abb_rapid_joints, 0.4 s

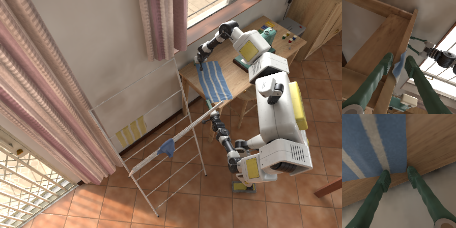R joints -35 134 0 85 -29 -6 22, 530 -752 780, 14 -46 -87, 96 29 0, 37. L joints 53 -8 -77 66 3 2 120, 425 -351 751, 32 -94 -14, 21 -7 98, 27. Torso joints 391. Camera 554 772 2408, 8 -51 -85, -99 -10 -4
T_ROB_R: MoveAbsJ [-35.4,134.1,0.2,85.2,-28.7,-6.4,21.8], vmax, fine, tool0;
T_ROB_R: g_MoveTo 37.1;
T_ROB_L: MoveAbsJ [52.8,-8.1,-77.4,65.5,2.9,2.5,119.8], vmax, fine, tool0;
T_ROB_L: g_MoveTo 26.8;
Set_torso [390.7];

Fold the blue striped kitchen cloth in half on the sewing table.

T_ROB_R: MoveAbsJ [-36.4,134.2,0.5,84.6,-28.4,-6.5,22.0], vmax, fine, tool0;
T_ROB_R: g_MoveTo 1.3;
T_ROB_L: MoveAbsJ [52.9,-8.2,-77.4,65.5,2.8,2.5,119.8], vmax, fine, tool0;
T_ROB_L: g_MoveTo 1.2;
